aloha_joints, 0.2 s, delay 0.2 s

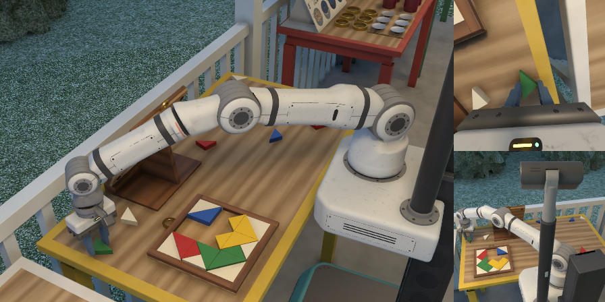R joints -41 72 42 0 66 -122, 626 487 22, 0 0 -100, 29 96 0, 33. Torso joints 505. Base. Camera -35 1140 960, 34 -73 -60, -91 -42 -1
[-0.712, 1.261, 0.727, -0.004, 1.152, -2.133, 0.30, 0.505, 0.000, 0.000, 0.000]

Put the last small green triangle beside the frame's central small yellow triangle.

[-0.713, 1.215, 0.746, -0.004, 1.179, -2.131, 0.26, 0.505, 0.000, 0.000, 0.000]
